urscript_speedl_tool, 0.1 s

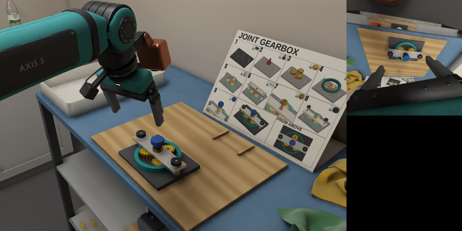R -85 383 651, 15 95 26, -87 0 50, 110. Camera 591, 0 51 86, 100 1 0

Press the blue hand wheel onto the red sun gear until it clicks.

speedl(in_tool([0.004, 0.001, -0.036, 0.00, 0.00, 0.00]), a=5)
rq_move(0)
